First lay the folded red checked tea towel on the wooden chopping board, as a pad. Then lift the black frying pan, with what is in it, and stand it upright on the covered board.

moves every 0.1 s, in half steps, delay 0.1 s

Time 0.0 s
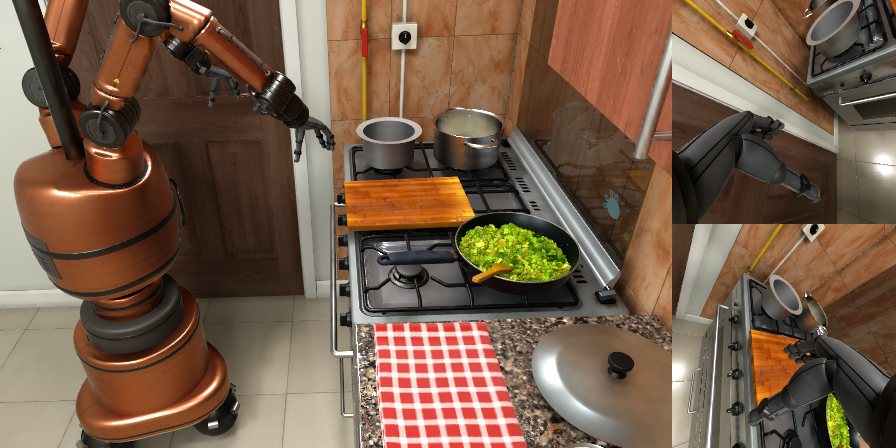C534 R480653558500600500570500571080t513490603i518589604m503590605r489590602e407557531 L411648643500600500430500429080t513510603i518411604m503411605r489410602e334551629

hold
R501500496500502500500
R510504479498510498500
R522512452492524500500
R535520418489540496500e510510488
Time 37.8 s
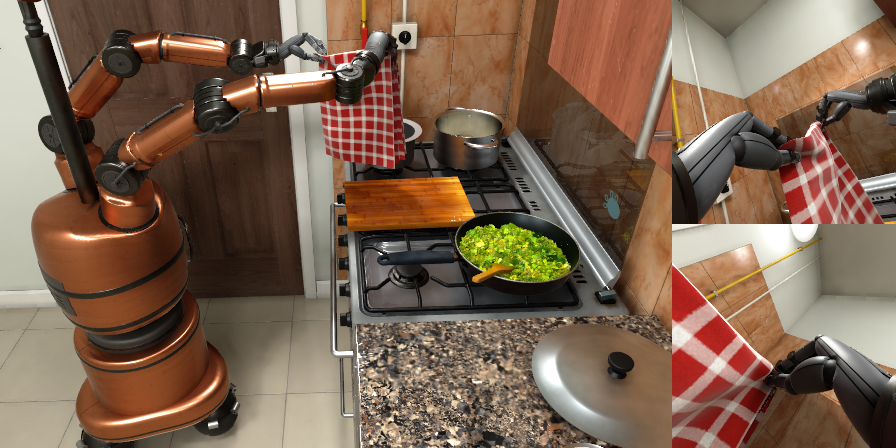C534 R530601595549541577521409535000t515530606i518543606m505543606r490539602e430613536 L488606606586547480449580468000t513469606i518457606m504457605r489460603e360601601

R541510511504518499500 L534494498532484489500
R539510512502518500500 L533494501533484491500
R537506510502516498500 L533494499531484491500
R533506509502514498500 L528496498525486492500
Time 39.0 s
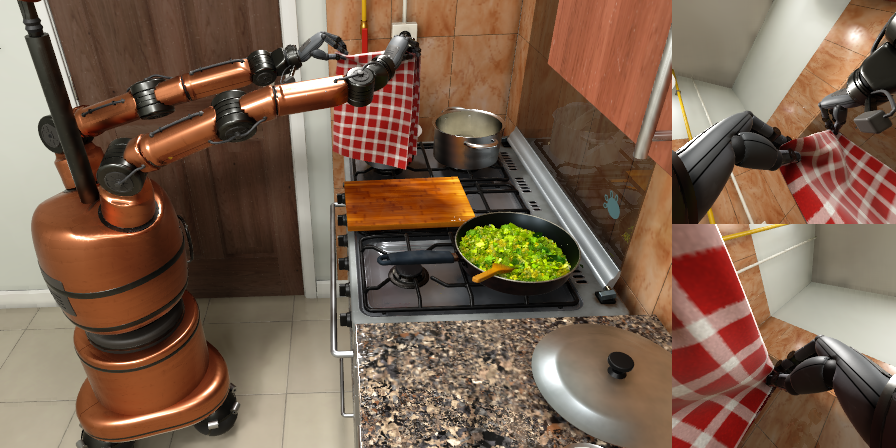C534 R545604598564537567526407527000t514530606i518543606m505543606r490539602e437622546 L501605606592538514463593494000t513469606i518457606m504457605r489460603e375628593

hold
hold
hold
hold
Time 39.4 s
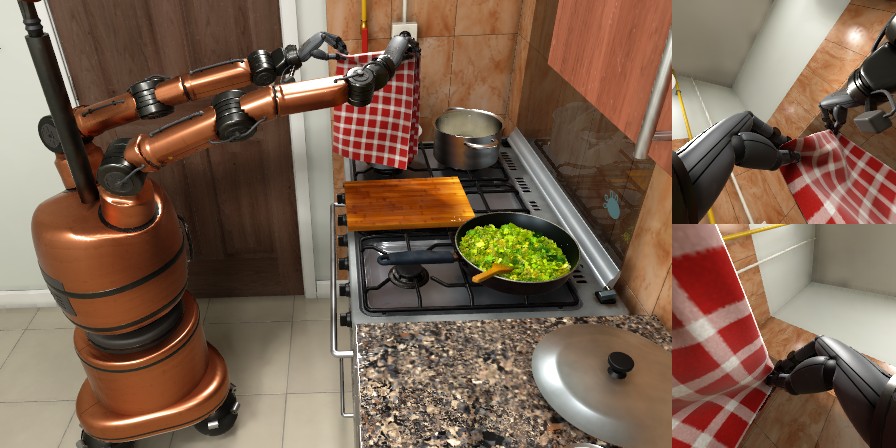C534 R545604598564537568526407527000t514530606i518543606m505543606r490539602e437622546 L501605606592538514463593494000t513469606i518457606m504457605r489460603e375628593

hold
hold
hold
hold
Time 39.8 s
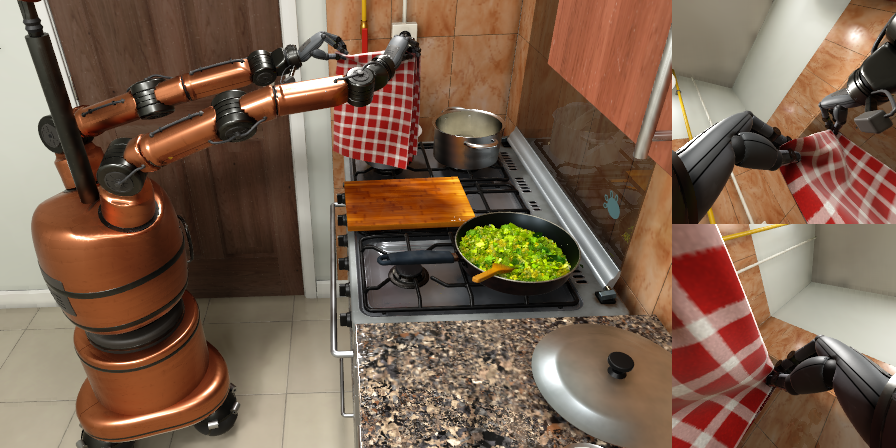C534 R545604598564537568526407527000t514530606i518543606m505543606r490539602e437622546 L501604606592538514463593494000t513469606i518457606m504457605r489460603e375628593

hold
hold
hold
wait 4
Le497492507
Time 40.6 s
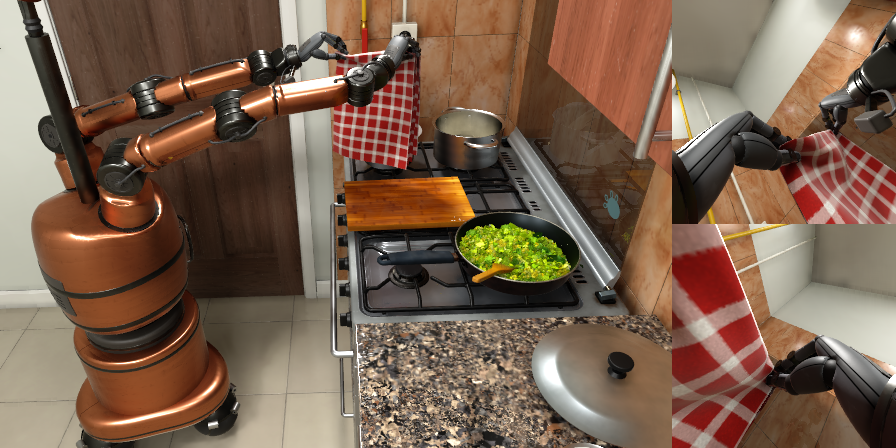C534 R545604598564537568526407527000t514530606i518543606m505543606r490539602e437622546 L501604606592538514463593494000t513469606i518457606m504457605r489460603e375628593

R502502508500502500500 L501500504
R503508524500504500500 L503506514
R507516541500506500500 L506516527502502500500
R511522557500508500500 L508522537500504500500
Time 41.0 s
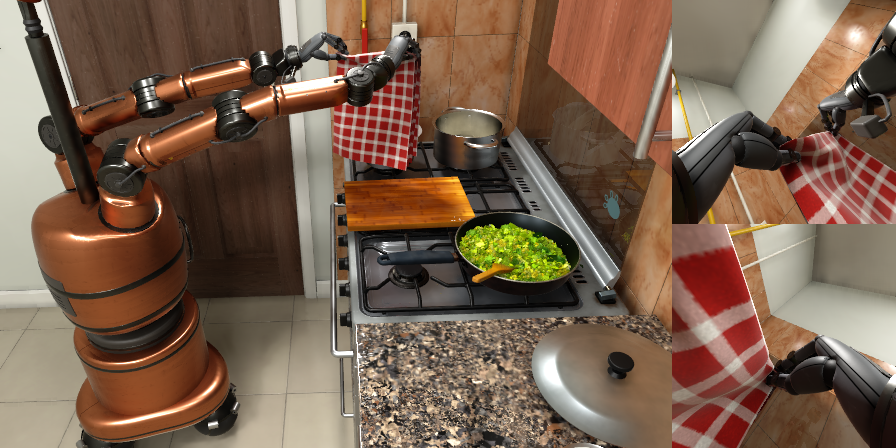C534 R545606601565537566526407526000t514530606i518543606m505543606r490539602e437623547 L502606607592537514463593494000t513469606i518457606m504457605r489460603e375627595

R510528563500508500500 L508528537500504500500
R511536557498508500500 L509536533500504500500
R508544537498508500500e512526510 L507542521
R505552515e510524488 L505550503500502502500
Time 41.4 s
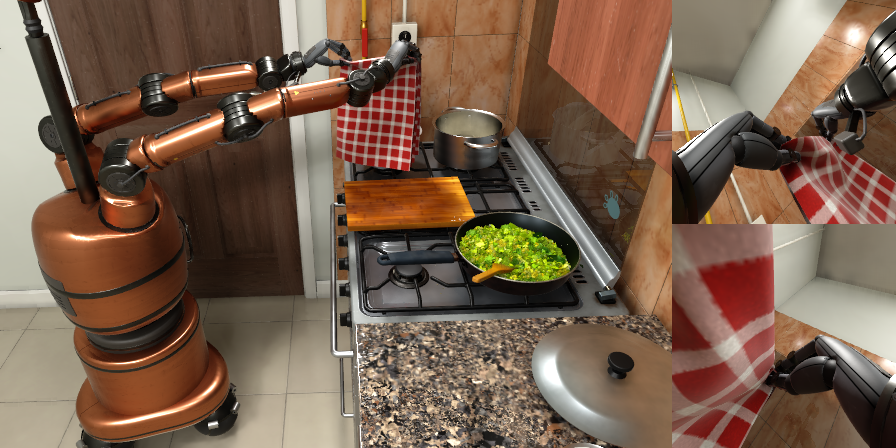C534 R548613614568538562528408526000t514530606i518543606m505543606r490539602e439627553 L504613615592537512463593495000t513469606i518457606m504457605r489460602e376628601

R504554489e508518472 L501556485499502504500
R499552469498500500500e503510458 L497554470
R497546451e499506449 L496546454500504502500
R496540435498498502500e496502446 L493540442500504502500
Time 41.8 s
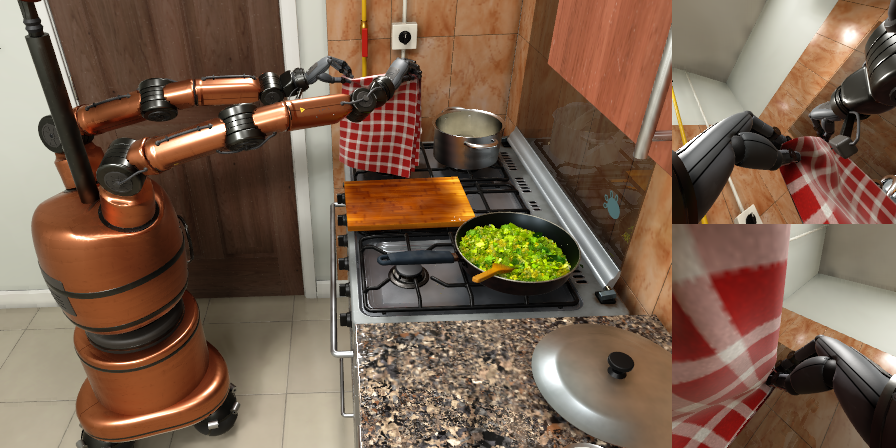C534 R548625611569539561529408526000t514530606i518543606m505544607r490539602e440630548 L504624612591539510461592495000t513469606i518456606m504457605r489460602e377630597

R494536428 L492538436500504502500
R494536426498500502500 L491538434500504502500
R494542428498500502500 L491542434499506504500
R494546428497500503500 L491546434499506504500
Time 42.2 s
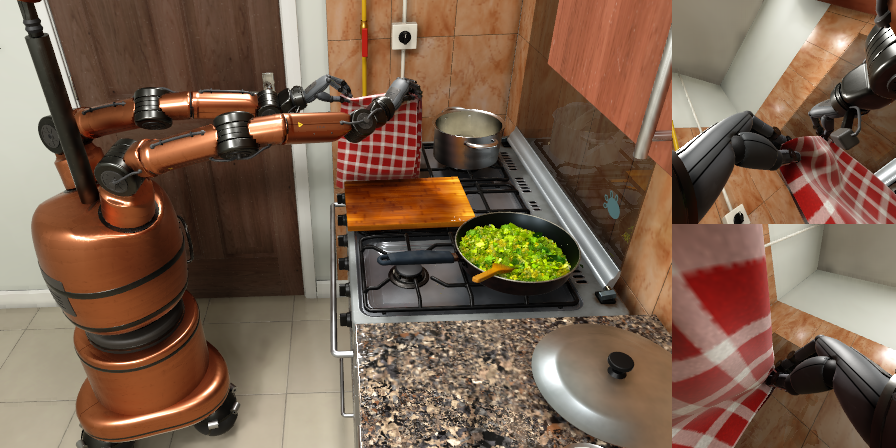C534 R547633596568541561531409527000t514530606i518543606m505543607r490539602e438630536 L503633599591541508459591497000t513469606i518456606m504457605r489460602e375633589

R492550428497500503500 L491550434501506506500
R492550428497500503500 L491554432501506506500
R492552428497502503500 L491554434499506506500
R493554430497502505500 L492556436499506506500e495518477
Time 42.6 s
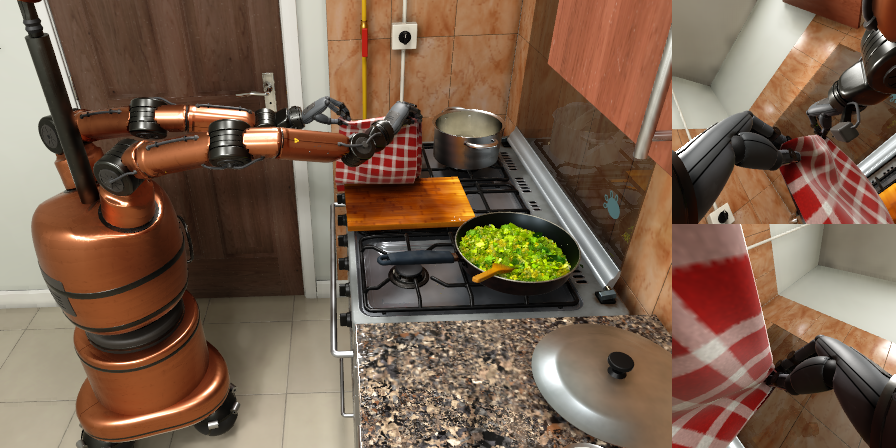C534 R545644581567544560533410530000t514530606i518543606m505543607r490539602e436631527 L502644585590544504456590499000t513469606i518456606m504457605r489460602e374636581

R493556430497502505500 L490554435499506506500e498510484
R491556432497500505500 L490554437499506506500e498508492
R489558433495500505500 L488558439499508506500e501510496
R490560435495502503500 L489560443501508506500e500514498
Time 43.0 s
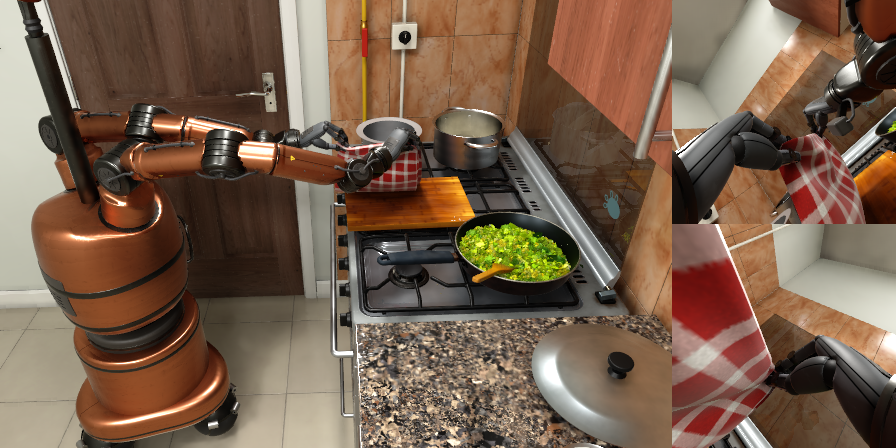C534 R544656566566548558536412531000t514530606i518543606m505543607r490539602e435634520 L500656571588548500452588500000t513469606i518456606m504457605r489460602e373640578

R488562437495502505500 L487560443501508506500e506518499
R488564437495502505500 L487562441499508506500e505520503
R488562439495502505500 L487562443500510508500e505524503
R488562439497502505500 L488560445500510508500e505528505
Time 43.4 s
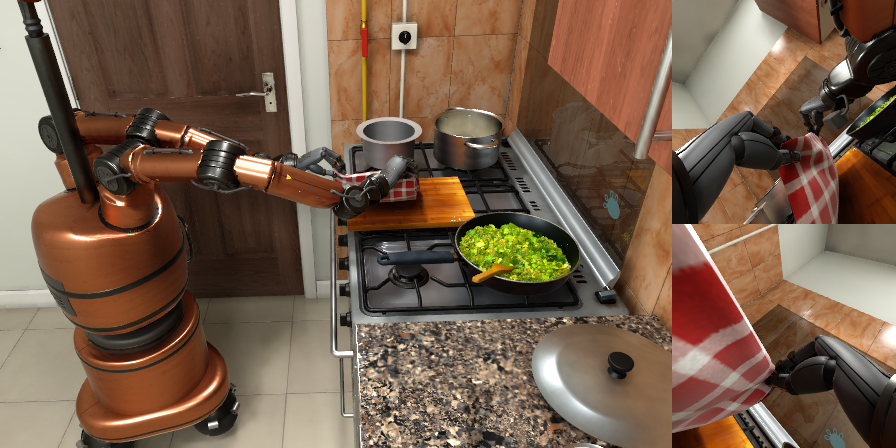C534 R541670553565552555540415534000t514530606i518543606m505544607r490539602e433638514 L497670559585552495448585503000t513468606i518456606m504457605r489460602e374644578

R490558445497502505500 L489558449501508506500e503534503
R491558449495502505500 L488556454501508506500e504536501
R490554453495502505500 L488556457500508508500e502538502
R490552455495504505500 L489554459500508508500
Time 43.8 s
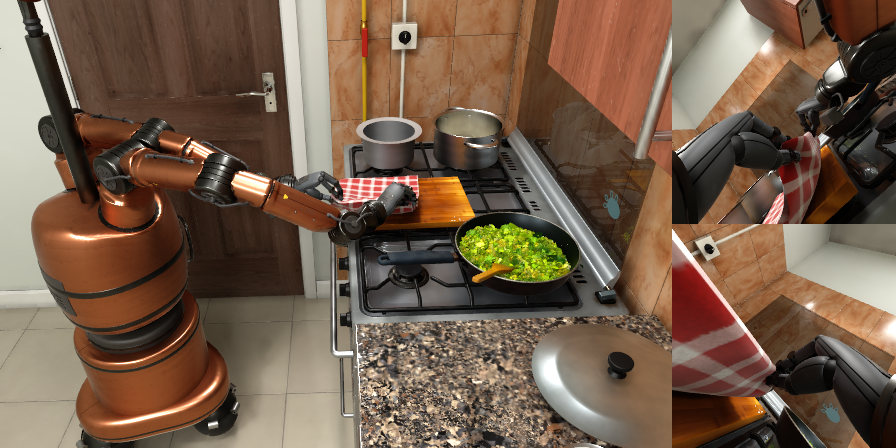C534 R539683542563556553543417536000t514530606i518543606m505544607r490539602e432644510 L495682549582556491444583506000t513468606i518456606m504458605r489460602e375651578

R491546459497504505500 L490548463501508506500
R493540467497502505500 L491540469501506506500
R495528477497502503500 L495528479501504504500i496525487
R497512488 L497514488
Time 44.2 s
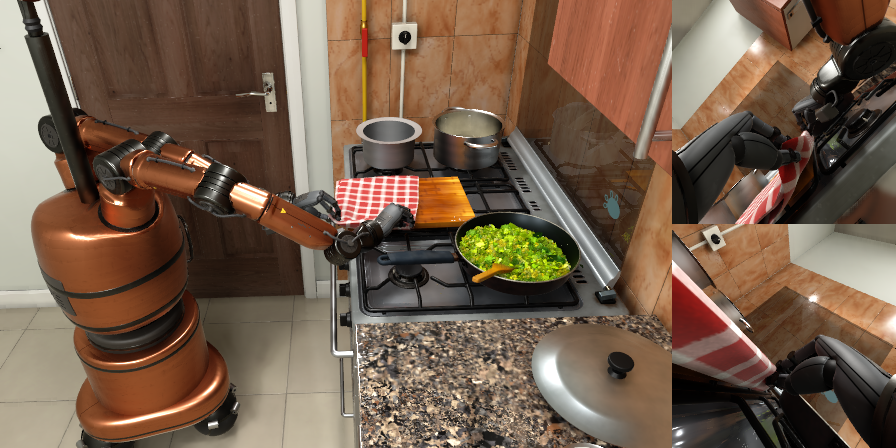C534 R537692534562560550547420537000t514530606i518543606m505544607r490539602e432650508 L493692542579560488441580509000t513468606i518456606m504458605r489461602e375660578

hold
hold
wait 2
Rt503537480i497480489m499489493r500501500 L498500500500502500500t504464480i497522489m500508495r500499500
Rt500519491i499495497m499500497r499510501 Lt501481491i499508496m499498498r499492501
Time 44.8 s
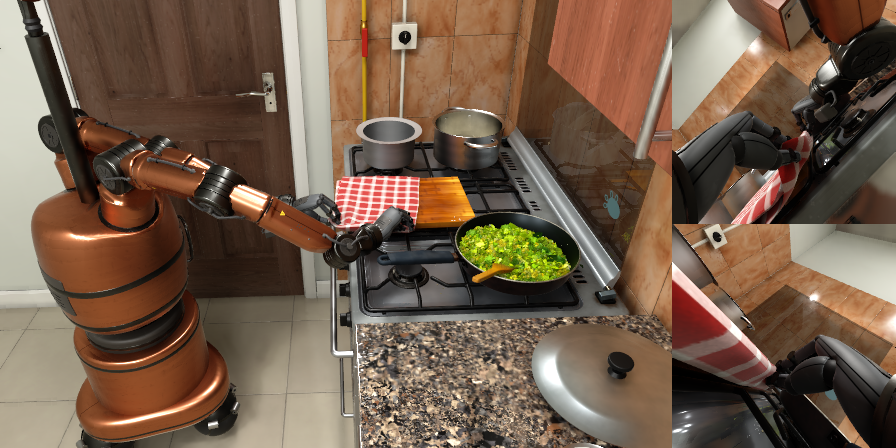C534 R537693533563560550547420538000t514530606i518543606m505544607r490539602e432651508 L493693541579560488441580510000t514468606i519456606m504458605r489461602e374663578

Rt498495498i500512500m499513499r499518502 Lt500505498i499489500m499486500r499483501
Rt498484499i499518500m497518499r499522500 Lt499517499i499483500m499483501r499479500
Rt499482499i499517499m498516499r501516499 L500498500t499520499i499482499m500484500r500484499
Rt499485500i500514499 Lt499516500m500489500r501490499
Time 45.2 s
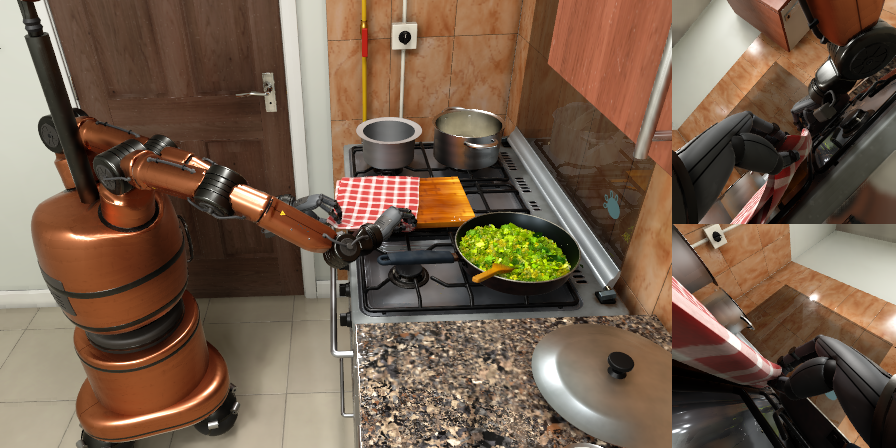C534 R537693533563560550547420538012t513528604i518551606m505554605r489554604e432651508 L493693541579560487441580510010t513470604i518448606m503447605r488446603e374662578

Rt500495500i500506500m499504500r501504499 Lt500506500i500495499m500495500
hold
Li500501500
Rt500501500i500499500r500501500
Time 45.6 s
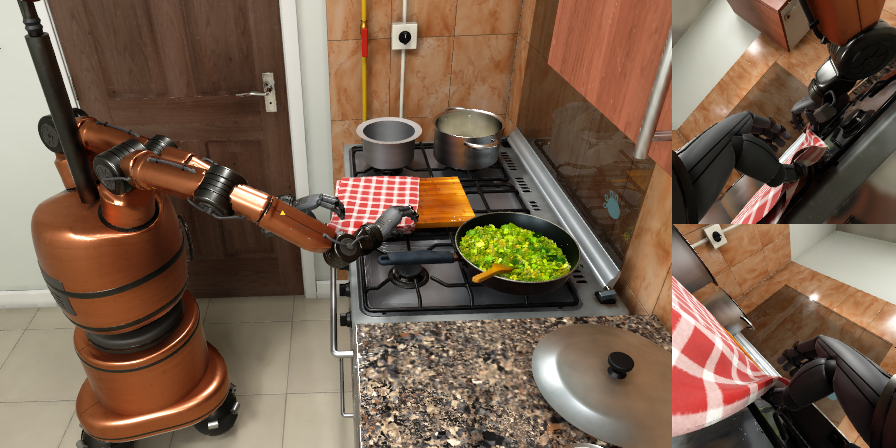C534 R537693533563560550547420538036t513515604i518564605m503564605r490563602e432651508 L493693541579560487441580510036t513485604i518437605m503437605r489437602e374663578

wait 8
Le507498511
Ri500501500r500501500 Li500499500r500499500
R490496494 L488498503
R480494484t500498500i500502500m500502500r500502500 L472500502t500501500i500498500m500498500r500498500
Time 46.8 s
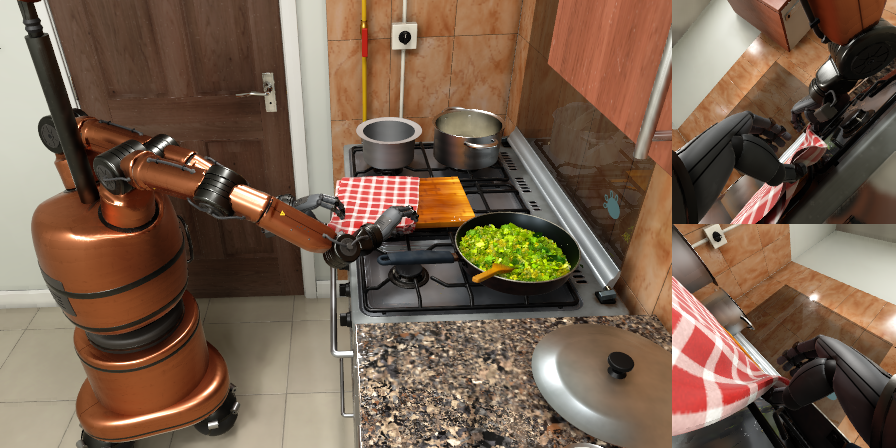C534 R537693533563560550547420538035t513515604i518563605m503564605r490564602e432651508 L493693541579560487441580510036t513485604i518437605m503437605r489436602e375662580

R470492476e477478470 L454496504e497414497
R464490477500504502500t500496500i500503500m500504500r500503500e472470465 L444498508t500503500i500497500m500497500r500497500
R467486483499512504500 L440494524
R474482494497518507500t500496500i500504500m500504500r500504500 L435492541t500505500i500496500m500496500r500496500
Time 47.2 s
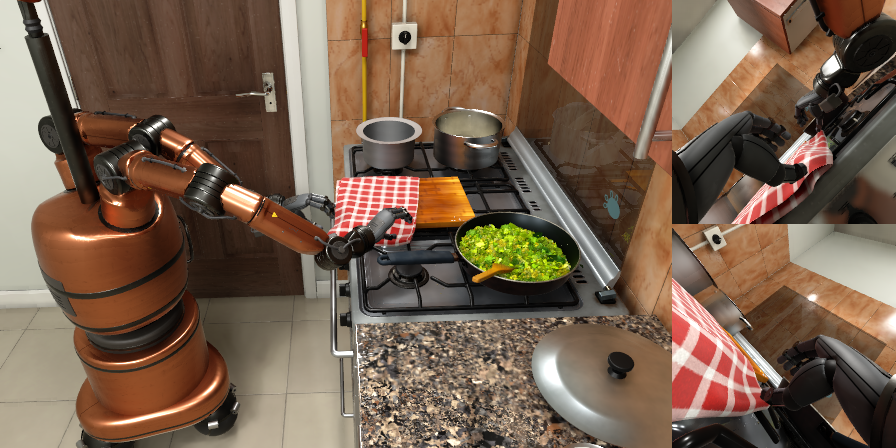C534 R531692529563560549548420537039t512513604i518565605m503566605r490566602e427646503 L485693542579560487441580510039t513486604i518435605m503435605r489434602e374646578

R482478504496524511500t500497500 L435488559
R489478513495530513500t500496500i500504500m500504500r500504500 L439486575500498502500t500504500i500497500m500496500r500496500
R489478517495534513500t500496500i500504500r500504500 L443484584i500498500
R489478517495534515500t500496500i500504500m500504500r500504500 L448486589501496504500t500502500i500498500m500498500
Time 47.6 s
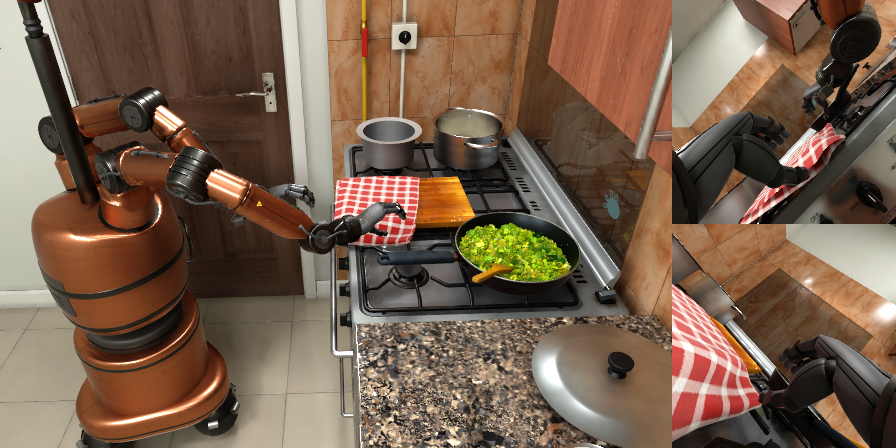C534 R527688529566566536559425529047t512510604i518569605m503570605r490570602e421633499 L471691554579560487441580510047t512491604i518431605m503431605r489431602e372628583

R490478519495534515500t500496500i500504500m500504500r500504500 L455486594501494506500i500498500r500499500
R490478519495534515500t500496500i500504500m500504500r500504500 L460484597501492506500t500502500i500498500m500498500r500498500
R491480516495534515500t500496500i500504500m500504500r500504500 L460484597499494504500e487454542
R491480514495534513500t500495500i500504500m500504500r500504500 L460484595501494504500t500502500i500498500m500498500r500498500e485458542
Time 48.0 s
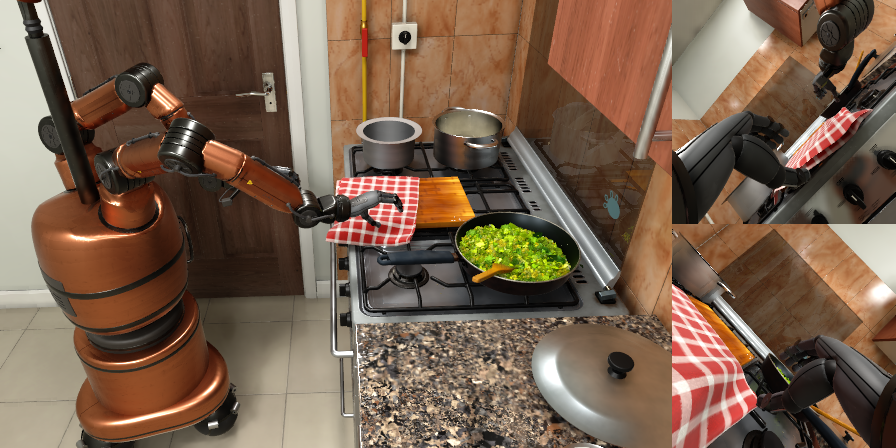C534 R525684532565574517573433515056t512505604i518574605m503574605r490574602e419619505 L461687573577563490438578508051t512492604i518429605m503429605r489428602e369616593

R493480516493528516500i500504500m500504500r500504500 L462484595501492506500e484460547
R494484520492518518500t500495500i500504500m500504500r500504500 L462486595501492506500t500502500i500498500m500498500r500498500e483464551
R497488525492502520500i500503500m500503500r500503500 L460484595501494506500e481464551
R501496531495490522500t500496500i500504500m500504500r500504500 L459484593499494506500t500502500i500498500m500498500r500498500e479468552
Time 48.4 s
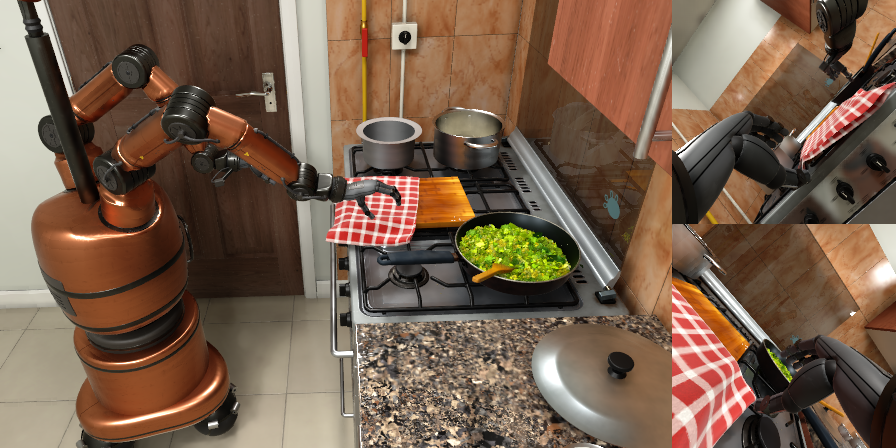C534 R524680535558581501581442503066t512500604i518579605m503579605r490579602e420608518 L452684594576565494435576505054t512494604i518427605m503427605r489427602e365607602

R503498534493480524500 L461482593501494504500e477470552
R502502536494476526500t500496500i500504500m500504500r500504500 L461484593501494504500t500502500i500498500m500498500r500498500e475474553
R502500536494474526500 L462486595501494506500e472474551
R502500538494474526500t501496500i500503500m500504500r500504500 L463486590499494506500t500502500
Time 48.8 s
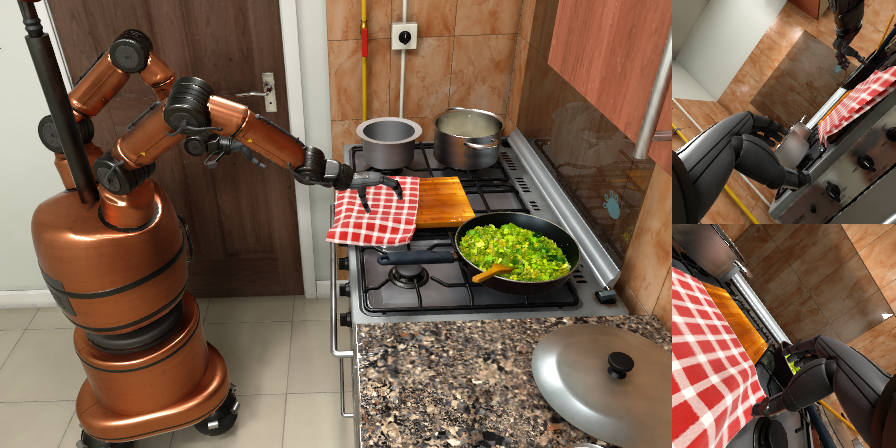C534 R523680541545589503588455513074t512496604i518583605m503582605r490583602e420606521 L445681611574568497432574503058t512496604i518425605m503425605r489425602e360600614

R504502538494474526500 L468486577499494504500i500499500
R504502538494474526500t500497499i500503499m500504500r500504500 L474490559500496502500
R504502536494474526500 L485494534500498502500
R502504536495472524500t500497499i500503499m500503500r500503500
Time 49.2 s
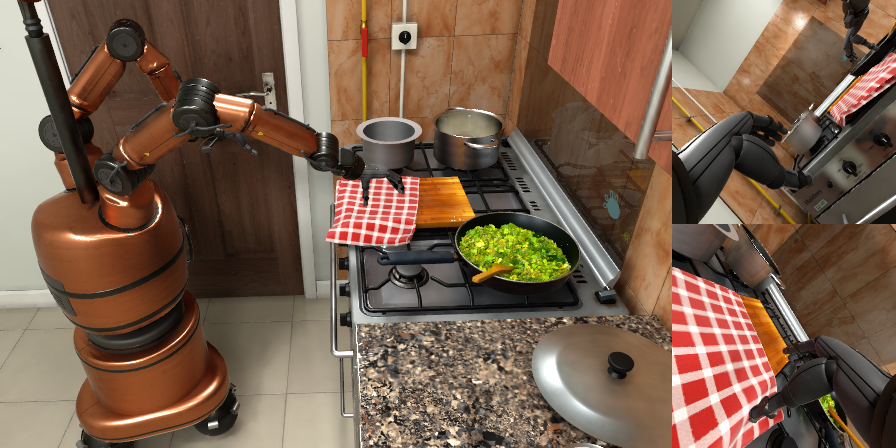C534 R524681551523597505591477535080t513492604i518586605m503587605r489587602e423609525 L436679631571570500430571499061t512497604i518424606m503424605r489424602e355596623

R501506533494470520500
R502508528495470515500
R503512522494468512500
R504514518495464507500
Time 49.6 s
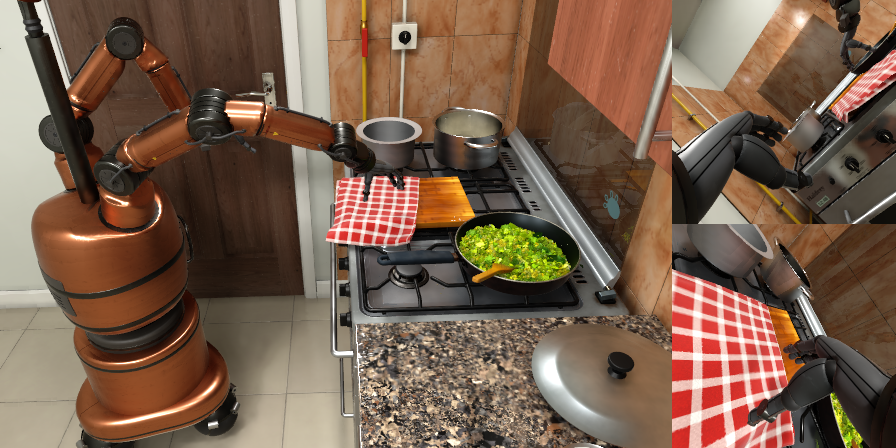C534 R524682558507600504583492554080t513489603i518589604m503589605r489590602e429616527 L436678632571571500429571499061t512498604i518424606m503424605r489424602e354596624

R503516516497462503500
R501516514498464502500
R501516514497464503500 L498500500
R503516514497464503500
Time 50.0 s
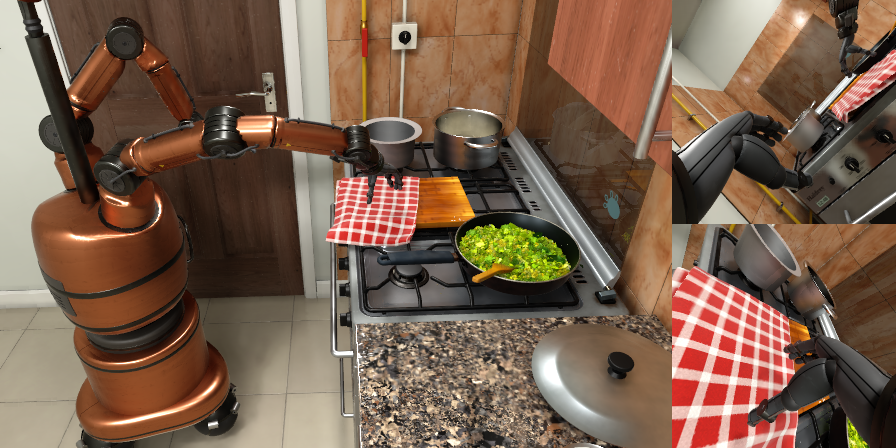C534 R524686561502600502566497575080t513489603i518589604m503590605r489590602e435626528 L436678632571571500429571499061t512498604i518424606m503424605r489424602e354596624

R503514512498470502500
R500510508498478502500
R499504506498488500500
hold
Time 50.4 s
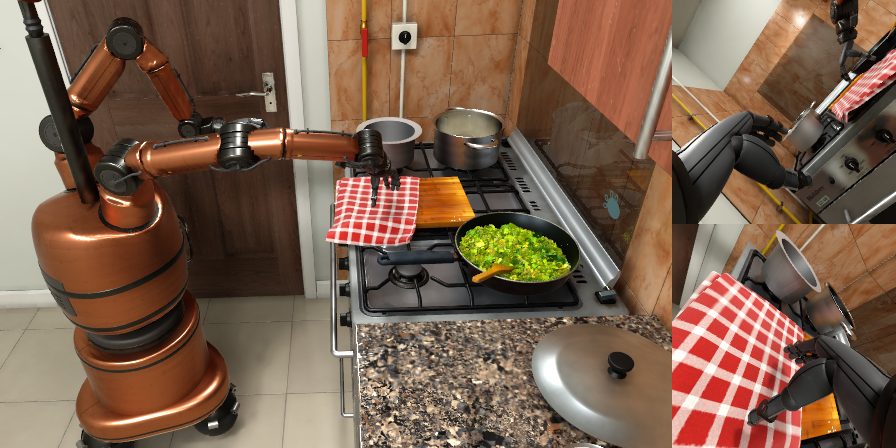C534 R525689563500600500548500588080t513489603i518589604m503590605r489590602e440637534 L436678632571571500429571499061t512498604i518424606m503424605r489424602e354596624

hold
R500498498500500500500
hold
hold
